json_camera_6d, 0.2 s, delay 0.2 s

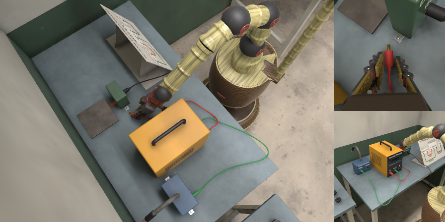R -154 12 1375, -49 33 81, 24 -84 49, 28. Base. Camera 2136, -4 -34 -94
{"arm": {"position": [-0.154, 0.012, 1.375], "rotation": [-0.835, -0.434, -0.337, 0.239, -0.840, 0.488], "gripper": 0.028}, "base": [0.000, 0.000, 0.000]}

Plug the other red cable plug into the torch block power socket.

{"arm": {"position": [-0.154, 0.013, 1.377], "rotation": [-0.837, -0.433, -0.335, 0.238, -0.839, 0.489], "gripper": 0.000}, "base": [0.000, 0.000, 0.000]}
